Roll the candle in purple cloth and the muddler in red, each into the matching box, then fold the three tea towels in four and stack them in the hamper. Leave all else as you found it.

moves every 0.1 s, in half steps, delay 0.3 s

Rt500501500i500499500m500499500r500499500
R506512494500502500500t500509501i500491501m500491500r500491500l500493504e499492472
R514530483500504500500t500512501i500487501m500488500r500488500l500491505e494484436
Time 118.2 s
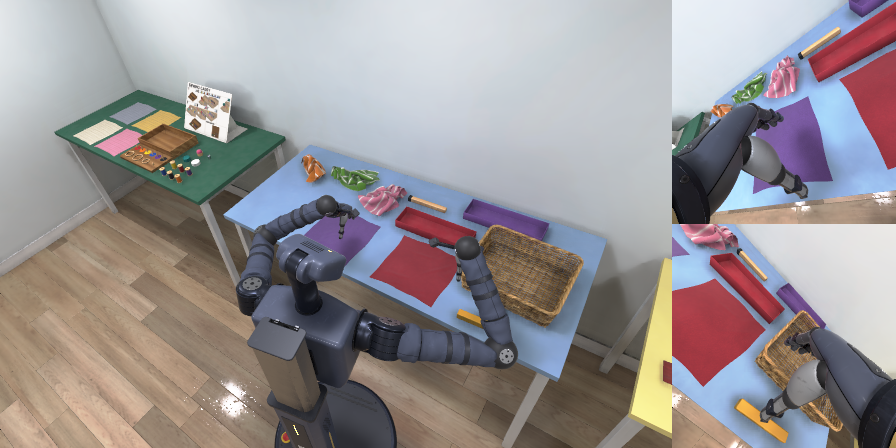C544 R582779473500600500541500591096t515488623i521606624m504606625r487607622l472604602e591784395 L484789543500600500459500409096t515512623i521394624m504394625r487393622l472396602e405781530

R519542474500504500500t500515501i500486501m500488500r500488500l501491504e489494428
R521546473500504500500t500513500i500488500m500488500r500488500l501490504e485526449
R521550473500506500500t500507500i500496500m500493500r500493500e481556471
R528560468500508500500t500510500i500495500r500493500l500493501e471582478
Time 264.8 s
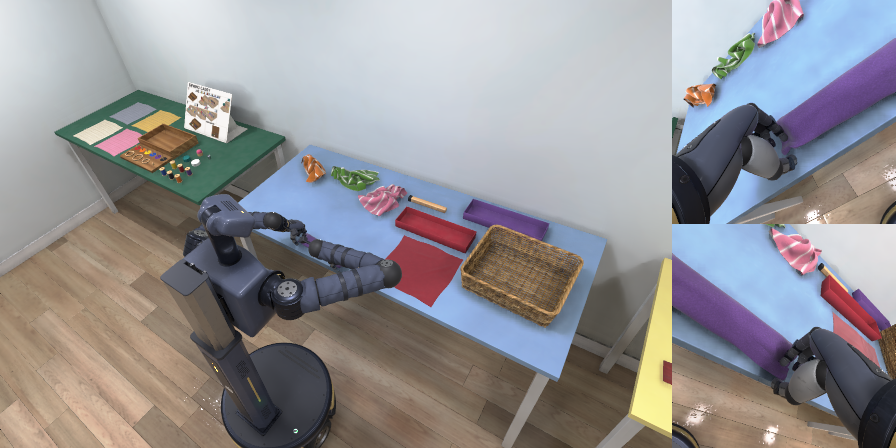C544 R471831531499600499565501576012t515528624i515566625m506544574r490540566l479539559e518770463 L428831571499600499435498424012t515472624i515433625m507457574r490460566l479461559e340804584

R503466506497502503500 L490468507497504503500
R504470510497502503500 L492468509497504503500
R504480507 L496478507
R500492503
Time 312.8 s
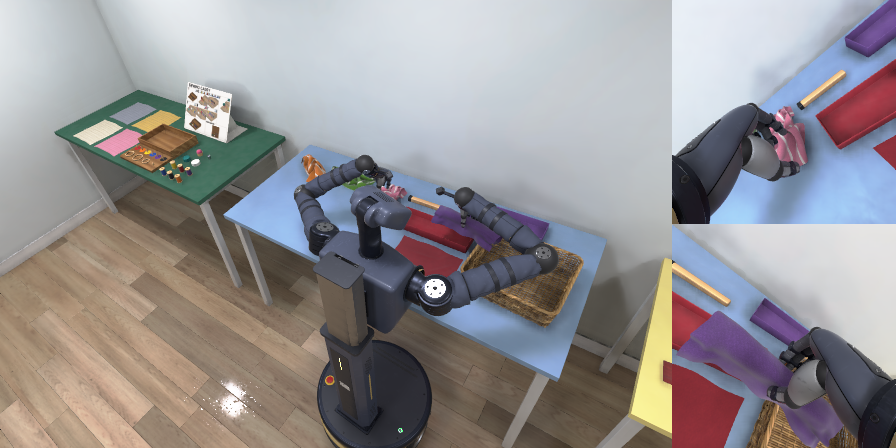C544 R603787537500600500562500578028t516516625i521561627m503558627r488555622l472551609e632750450 L527787594500600500438500422040t514488627i517415628m505452599r490460566l479461559e442779585

Lm501487499
hold
R501498501 Lt500492501i500503501m500504500
R510498510 L506500503t500484501i500512501m500512500
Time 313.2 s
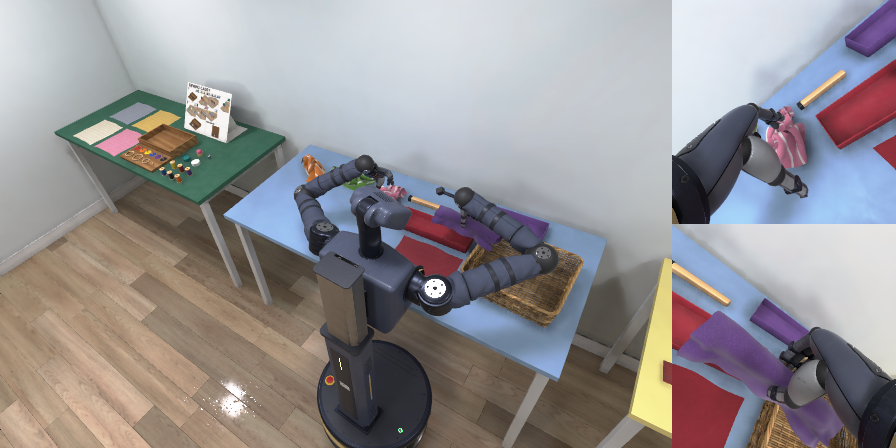C544 R603787537500600500562500578028t516516625i521561627m503558627r488555622l472551609e632750450 L527787594500600500438500422096t515512623i523394624m506399626r490460566l479461559e442779585

R523500519500498500500 L511500508t500485501m500512500
R534500528500496500500 L517502511t500488500i500511500m500512500
R539500532501496499500 L521502512500498500500t500489500i500511500m500512500
R540500536501496499500 L523504514t500493500i500512500m500511500
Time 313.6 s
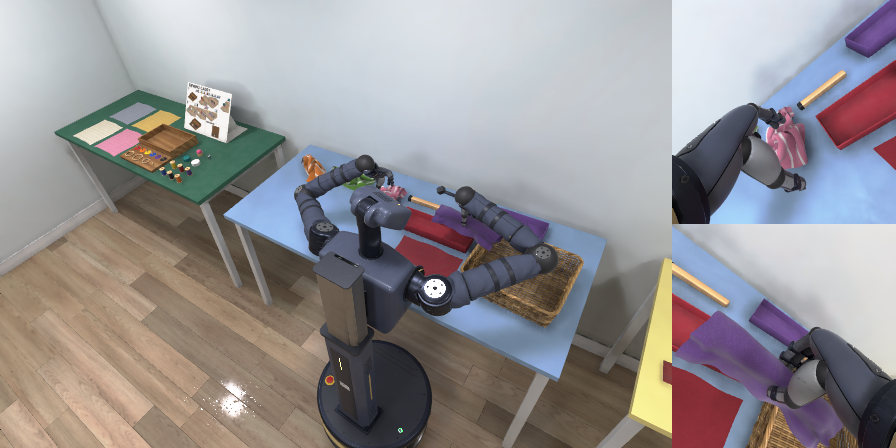C544 R604787538500600500562500578028t516516625i521561627m503558627r488555622l472551609e632750450 L527787594500600500438500422082t515500624i523403626m506403625r490460566l479461559e442779585

R543502539501496499500 L524506515t500495500i500504500m500505500
R547500540501496499500 L527508518i500504500m500503500
R549502541501496499500e497502514 L531510516t500493500m500503500
R549502541503496500500e496500516 L534512516501498499500t500499500i500502500m500502500
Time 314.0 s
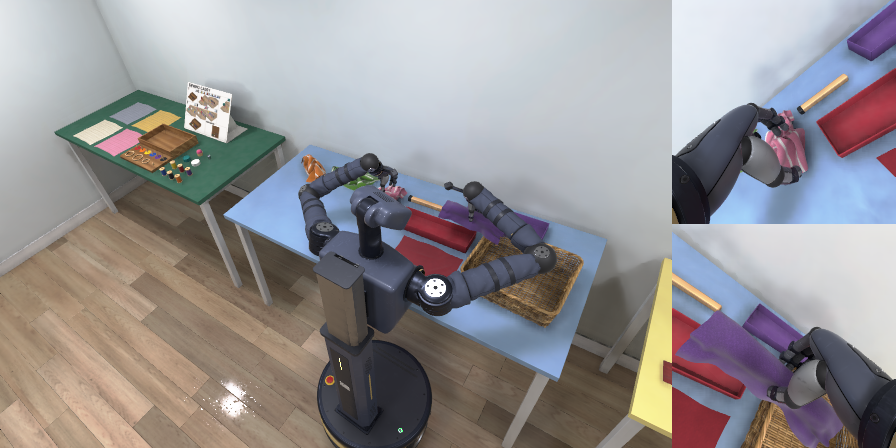C544 R613788545500600500560500580028t516516625i521561627m503558627r488555622l472551609e632752452 L532788597500600500439500421056t515489624i523417626m506418625r490460566l479461559e446779586

R550502540503496500500 L536514518t500494499i500503499m500504499
R552504541501496499500 L540514519500498500500t500503500i500501500m500499500
R552504541503494497500 L541516520500498500500
R552506541503494497500 L543518519
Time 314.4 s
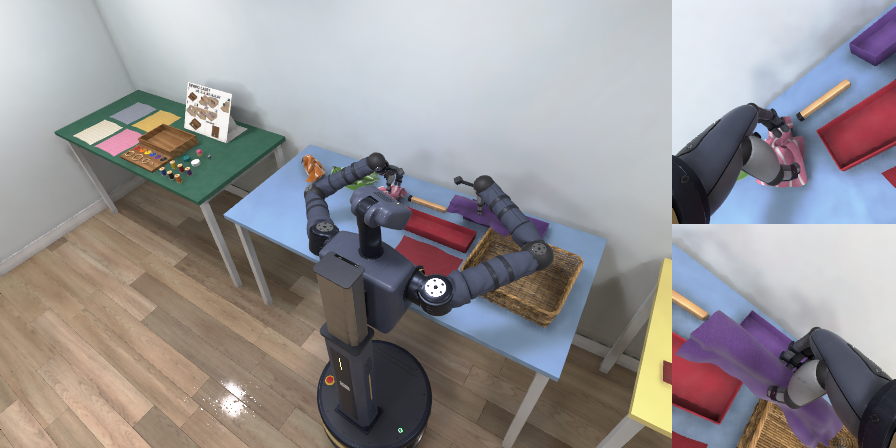C544 R623788554501600501557499582028t516516625i521561627m503558627r488555622l472551609e631753456 L539791601500600500439500421050t515485624i523419626m506420625r490460566l479461559e452781587

R552506539501496499500 L543520519t500501500
R550506537501496499500 L544520520501498499500
R549508536503496500500 L546520519
R547514534503496500500 L547522517
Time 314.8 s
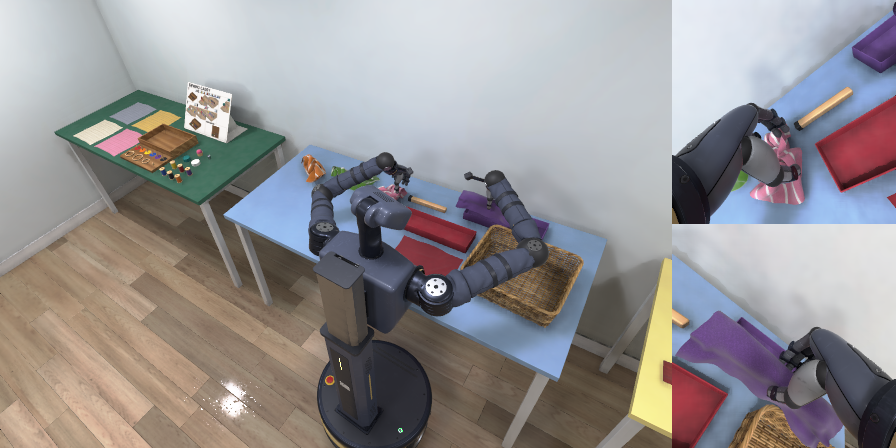C544 R635790563502600502554498584028t516516625i521561627m503558627r488555622l472551609e630755461 L548794605500600500440500420052t515487624i523420626m506419625r490460566l479461559e460782588

R544520532503496497500e489508529 L548524519
R542530529503498497500e489508526 L547528517
R540536527e488516524 L547528517
R536540526503498497500 L546528516
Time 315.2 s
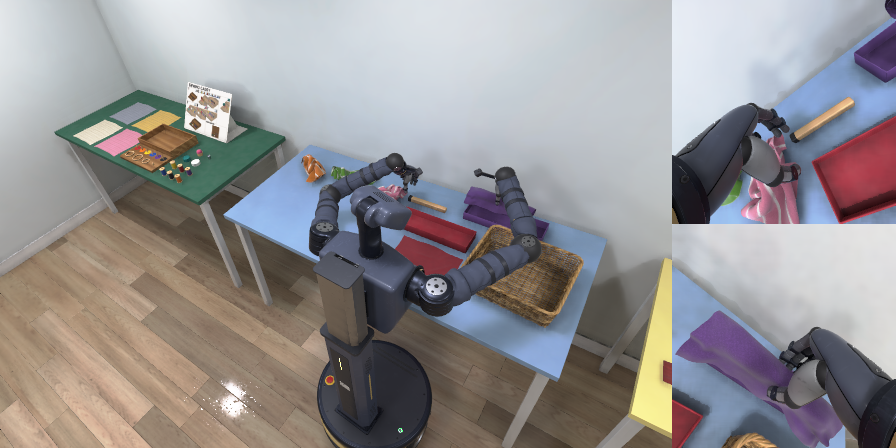C544 R645793571501600503551497586028t516516625i521561627m503558627r488555622l472551609e628758468 L558799609500600500441500420052t515486624i523420626m506419625r490460566l479461559e469784587

R534540522 L547530515e537500494
R531542519 L543528513
R527540518503498500500 L538526512
R523536514 L534526511
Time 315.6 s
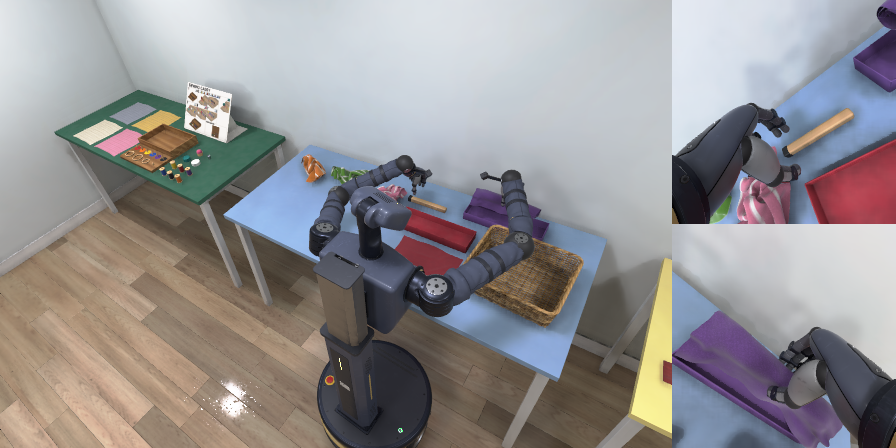C544 R654801577503600505550495587028t516516625i521561627m503558627r488555622l472551609e626761474 L569805613500600500441500420052t515486624i523420626m506419625r490460566l479461559e477785586

R520530511 L530522509
R513516507501500499500 L520512505
hold
hold
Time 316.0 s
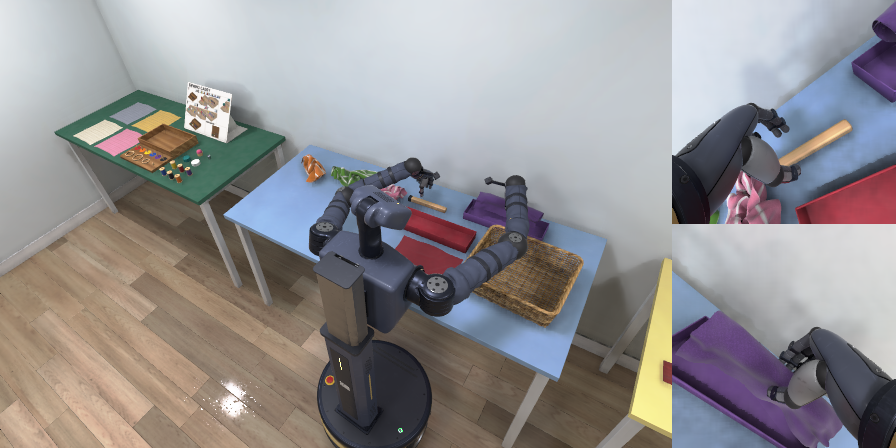C544 R660810580503600506549494587028t516516625i521561627m503558627r488555622l472551609e623766479 L577811615500600500441500420052t515486624i523420626m506419625r490460566l479461559e485786584

hold
hold
hold
hold
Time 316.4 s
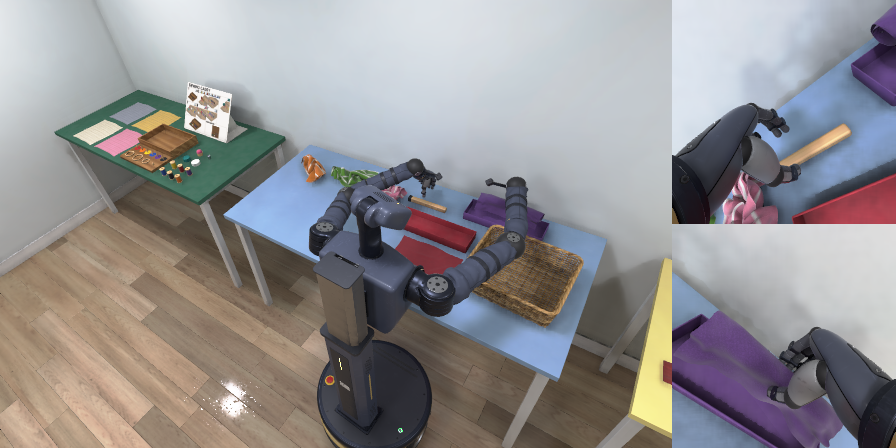C544 R661811581503600506549493587028t516516625i521561627m503558627r488555622l472551609e622768481 L579812616500600500441500420052t515486624i523420626m506419625r490460566l479461559e487786584

hold
hold
hold
hold
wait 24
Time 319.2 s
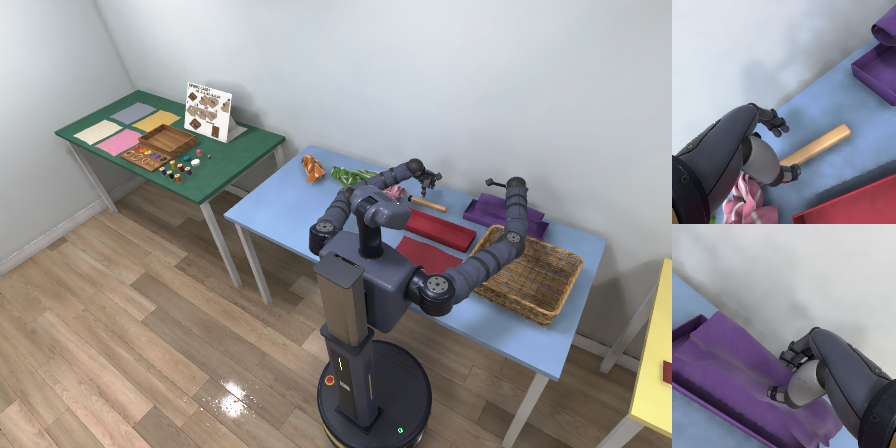C544 R661811581503600506549493587028t516516625i521561627m503558627r488555622l472551609e622768481 L579812616500600500441500420052t515486624i523420626m506419625r490460566l479461559e487786584

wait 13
R499506504506498497500
R497512509510496496500
R496518510513496493500
R495520511515496493500
R497524509515494493500
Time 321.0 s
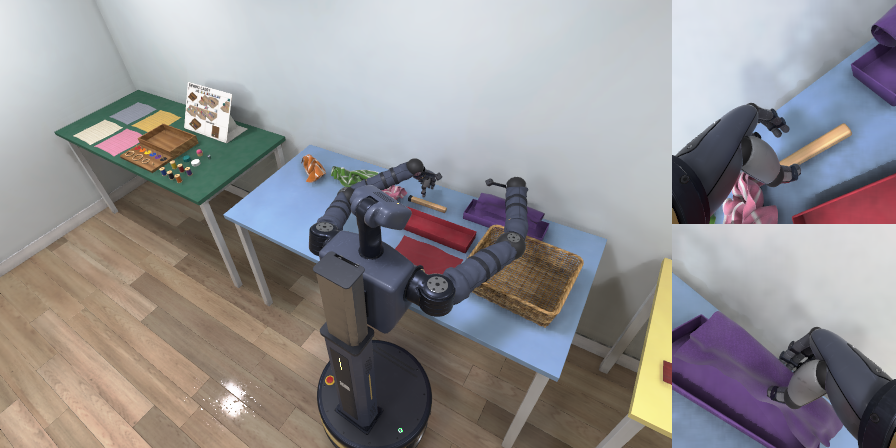C544 R661811581504600508548491587028t516516625i521561627m503558627r488555622l472551609e622768480 L579812616500600500441500420052t515486624i523420626m506419625r490460566l479461559e487786584

R502524507515494493500
R501526504511498494500
R501524504506500497500
R500522503504500499500
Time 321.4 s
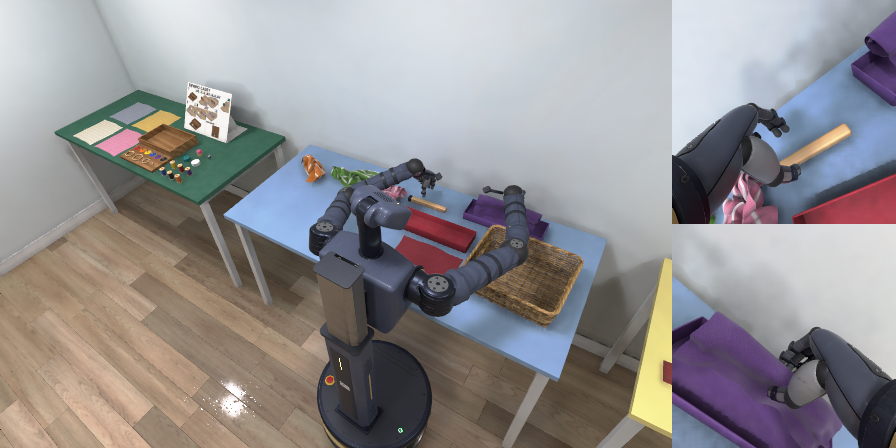C544 R661816584509598518545480587028t516516625i521561627m503558627r488555622l472551609e624773476 L579812616500600500441500420052t515486624i523420626m506419625r490460566l479461559e487786584

R499516501
R501510499501500499500
hold
hold
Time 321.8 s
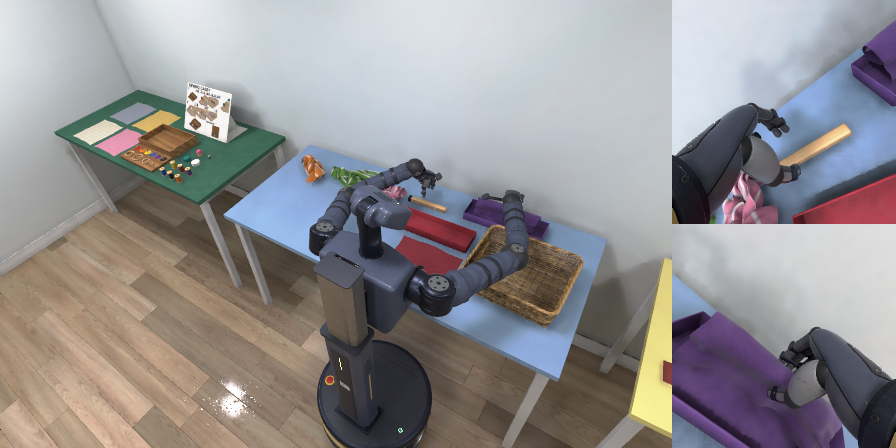C544 R661821585512596524543473586028t516516625i521561627m503558627r488555622l472551609e625777475 L579812616500600500441500420052t515486624i523420626m506419625r490460566l479461559e487786584

hold
hold
hold
hold
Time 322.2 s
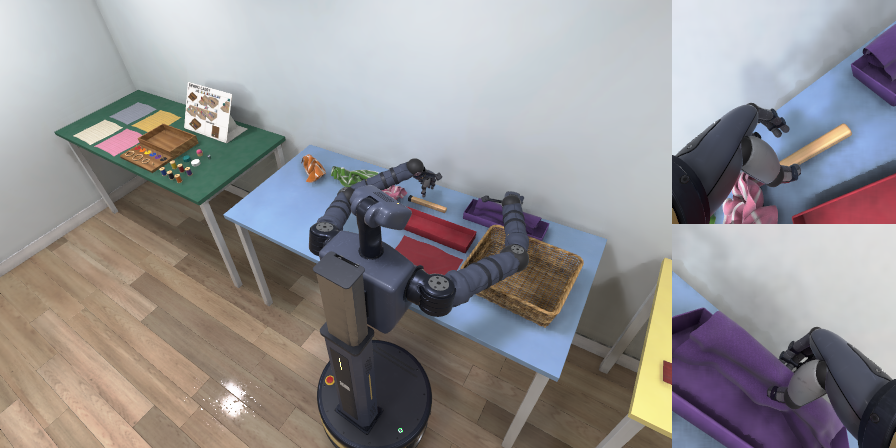C544 R661823585513596525543472586028t516516625i521561627m503558627r488555622l472551609e625777475 L579812616500600500441500420052t515486624i523420626m506419625r490460566l479461559e487786584

hold
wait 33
R497502497
R494508494499500501500
R494510492
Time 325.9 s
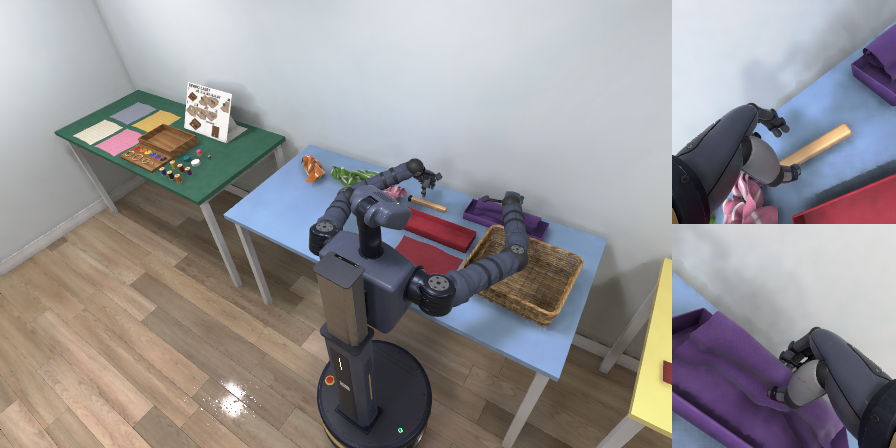C544 R661823585513596525543472586028t516516625i521561627m503558627r488555622l472551609e625777475 L579812616500600500441500420052t515486624i523420626m506419625r490460566l479461559e487786584

R493508490497500503500
R493506490494500503500
R491506489493500504500
R491504489493500504500
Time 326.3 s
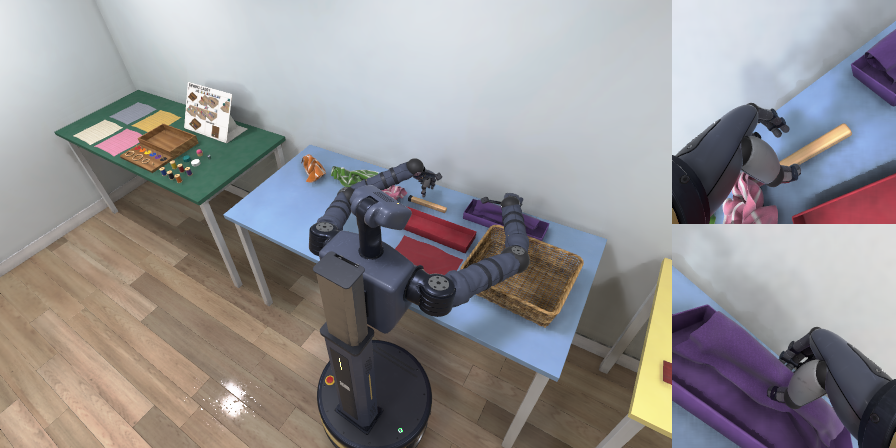C544 R660825584512596524543473586028t516516625i521561627m503558627r488555622l472551609e625778474 L579812616500600500441500420052t515486624i523420626m506419625r490460566l479461559e487786584

R491504489492500503500
R491504489490500504500
R490504487490500504500
R491502489490500504500
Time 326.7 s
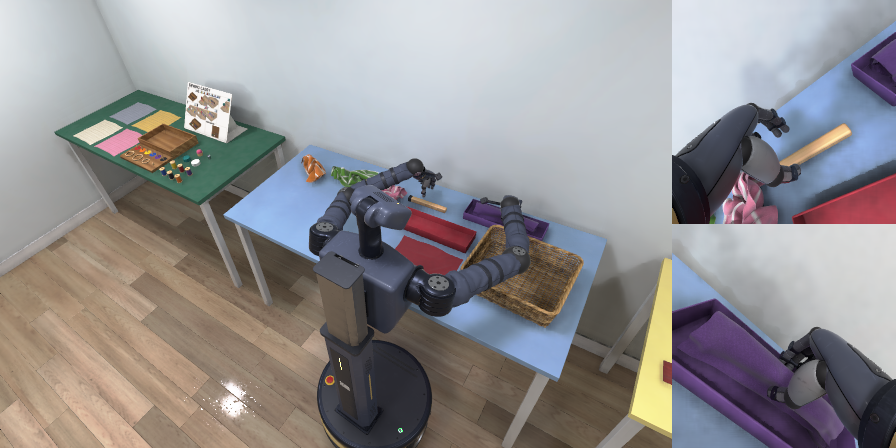C544 R658826581509598519544479587028t516516625i521561627m503558627r488555622l472551609e626778473 L579812616500600500441500420052t515486624i523420626m506419625r490460566l479461559e487786584

R491504489490500504500
R493504490490500504500
R493504490490500504500
hold
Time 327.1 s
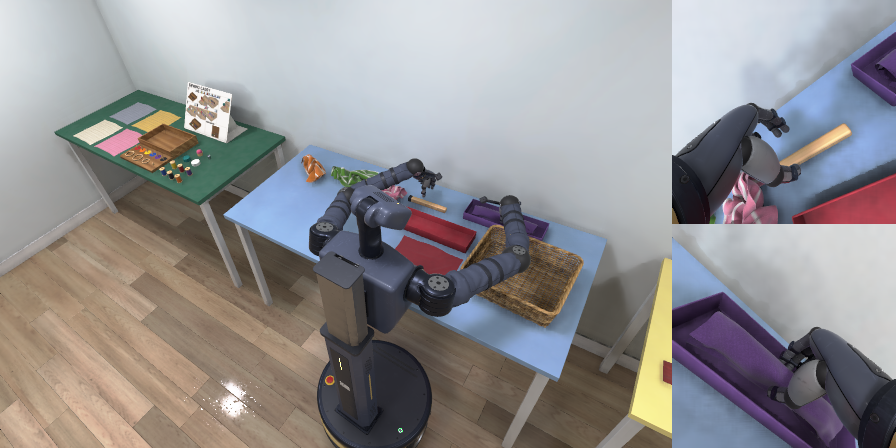C544 R656827579505599512544487589028t516516625i521561627m503558627r488555622l472551609e626777473 L579812616500600500441500420052t515486624i523420626m506419625r490460566l479461559e487786584

hold
hold
hold
hold
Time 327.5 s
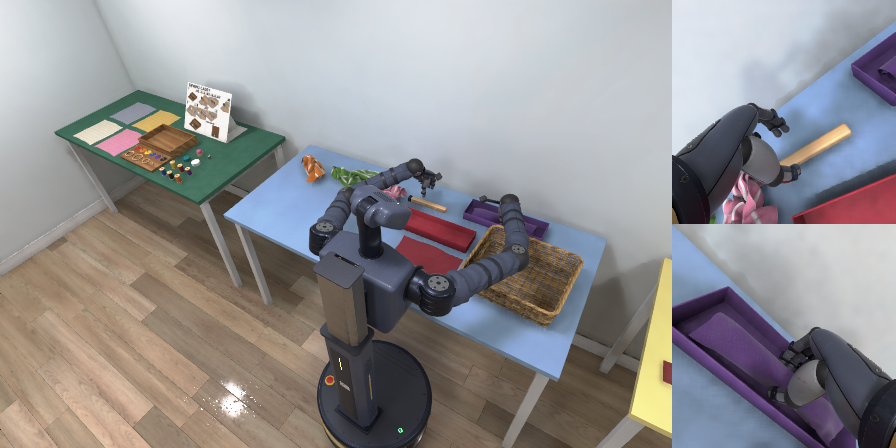C544 R655828577503600507545493589028t516516625i521561627m503558627r488555622l472551609e625777474 L579812616500600500441500420052t515486624i523420626m506419625r490460566l479461559e487786584

hold
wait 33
R501502501496500501500
R503506503494500503500
R501508504492498503500
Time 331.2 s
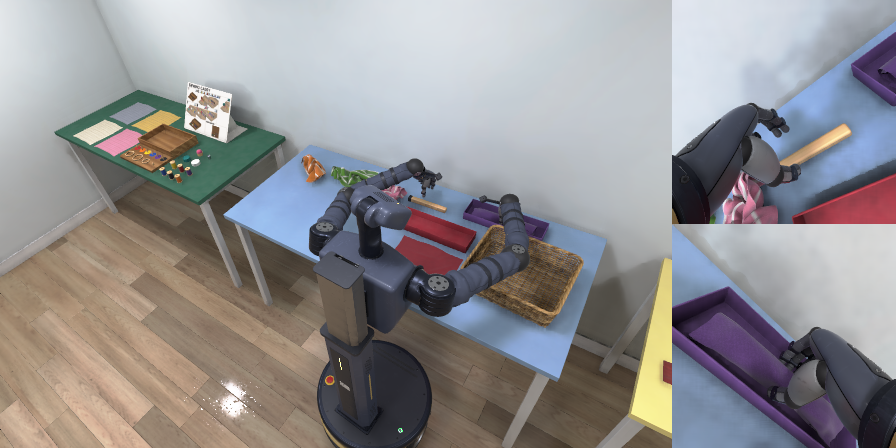C544 R655828577503600507545493589028t516516625i521561627m503558627r488555622l472551609e625777474 L579812616500600500441500420052t515486624i523420626m506419625r490460566l479461559e487786584

R503510503490500504500
R503508506490500504500
R503506503492500503500
hold
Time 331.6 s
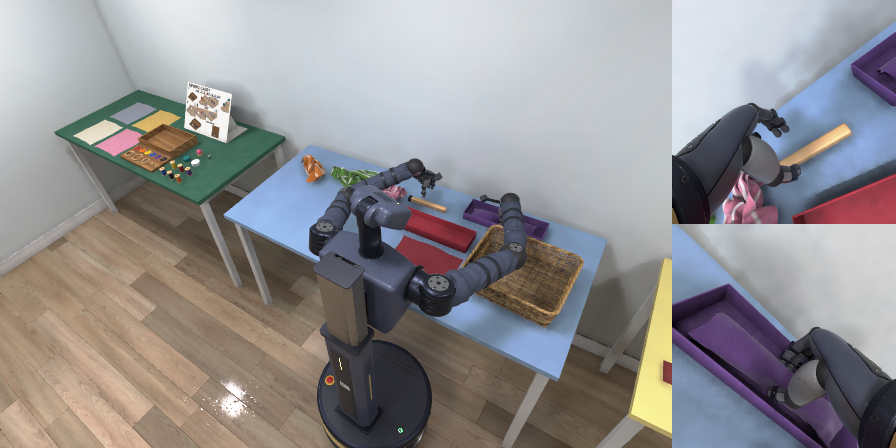C544 R656830577501600502544497590028t516516625i521561627m503558627r488555622l472551609e624777477 L579812616500600500441500420052t515486624i523420626m506419625r490460566l479461559e487786584

R500500500
hold
hold
hold
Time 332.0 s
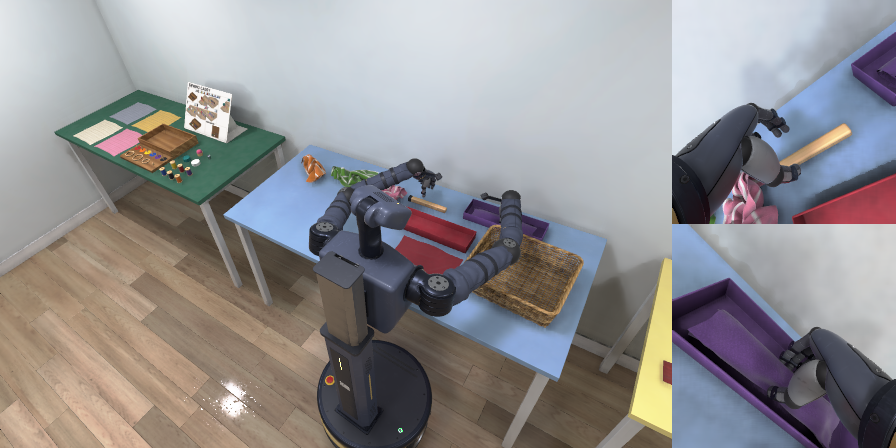C544 R656831578499600497544503590028t516516625i521561627m503558627r488555622l472551609e620777482 L579812616500600500441500420052t515486624i523420626m506419625r490460566l479461559e487786584

Rt496495500i500502500m501503500r501502500l500502500
hold
Ri500502500r500502500l500502500
Ri500502500m500503500r500502500l500502500
Ri500502500r500502500l500502500
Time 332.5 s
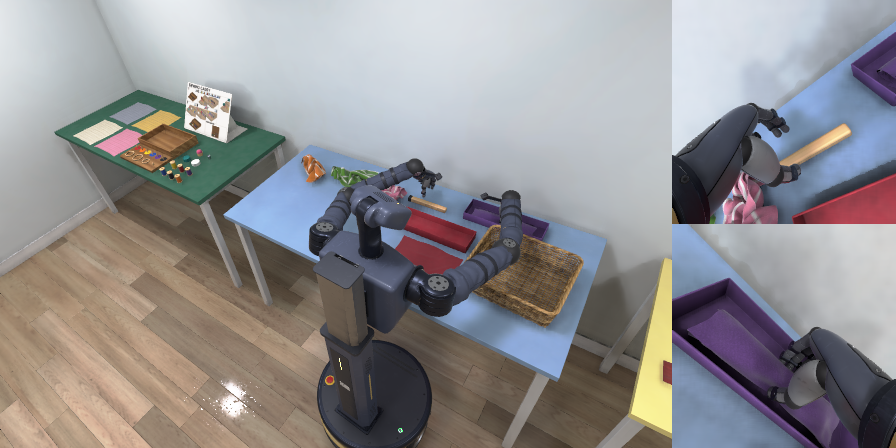C544 R656831578499600497544503590031t515514625i521561627m504559627r488556622l472552609e620777482 L579812616500600500441500420052t515486624i523420626m506419625r490460566l479461559e487786584

Ri500502500m500502500r500502500l500502500
Ri500502500m500502500r500502500l500502500
Ri500502500m500502500r500502500l500502500
Rt500501500i500502500m500502500r500502500l500502500
Ri500502500m500502500r499502500l500502500
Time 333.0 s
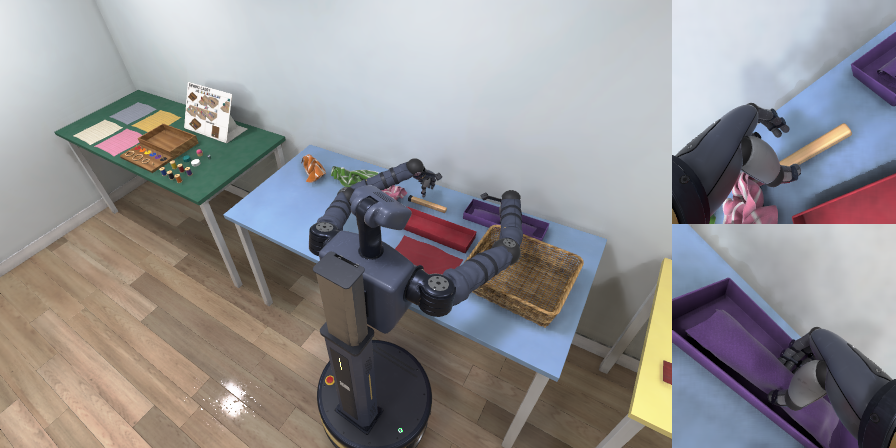C544 R656831578499600497544503590037t512511625i521564627m504563627r488559622l473555609e620777482 L579812616500600500441500420052t515486624i523420626m506419625r490460566l479461559e487786584

Ri500502500m500502500r499502500l500502500
Ri500502500m500502500r500502500l500502500
R500498500i500502500m500502500r500502500l500502500
R500490500i500502500m500502500r500502500l500502500
R500480500i500502500m500502500r500502500l500502500
R500504500t500500499i500502499m500502499l500503500
Ri500502499m500502499r500501499
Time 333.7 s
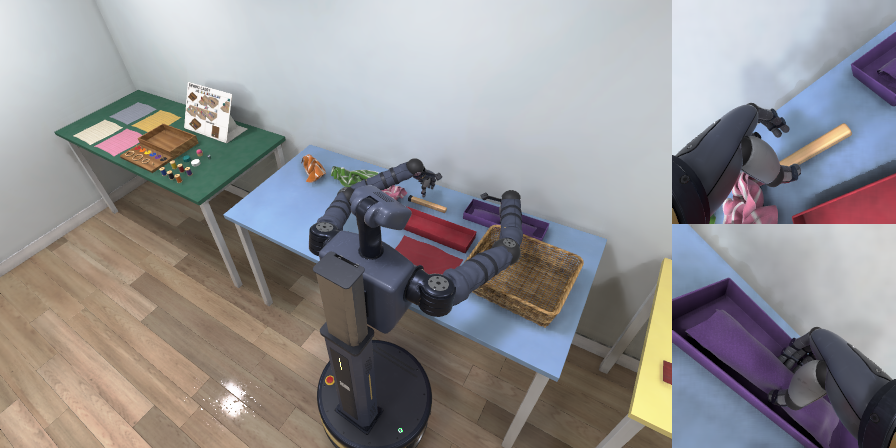C544 R656831578499600497544503590041t512512625i521568627m504567627r488563622l473559609e620777482 L579812616500600500441500420052t515486624i523420626m506419625r490460566l479461559e487786584

Rt500501499m500501499l500503500
Ri500502500m500500499l500503500
Rt500501500l500503500
R500496500l500503500 L500502500
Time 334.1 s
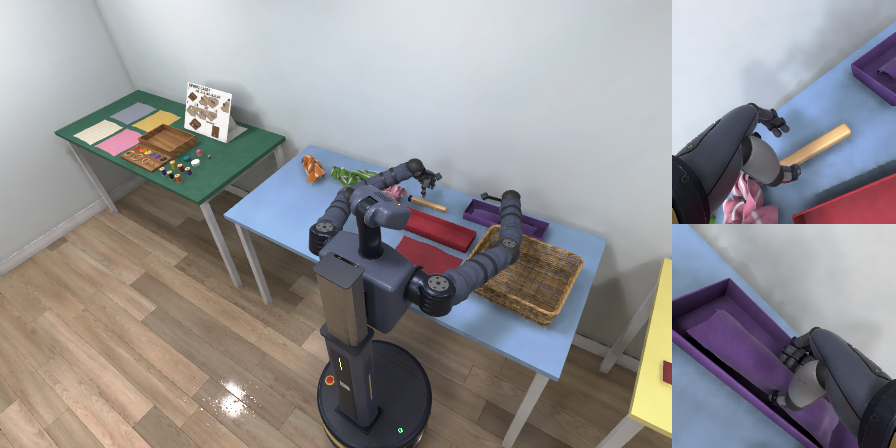C544 R656831578499600497544503590042t513512625i521571626m504569626r488565622l473562609e620777482 L579812616500600500441500420052t515486624i523420626m506419625r490460566l479461559e487786584

R500490500l500503500 L501508501
R499482499 L501516501
R500472497 L501524501
R501464499 L501530501
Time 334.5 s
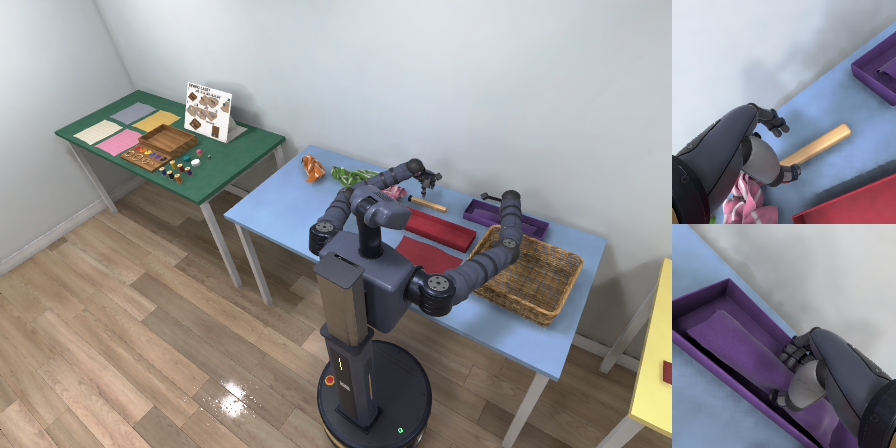C544 R656831578499600497544503590042t513513624i521572626m504569625r488565621l473566609e620777482 L579812616500600500441500420052t515486624i523420626m506419625r490460566l479461559e487786584

R500456500 L503532503500498500500
R497454500 L503534503
R496450496500502500500 L501532501
R494448494500504500500 L501528501
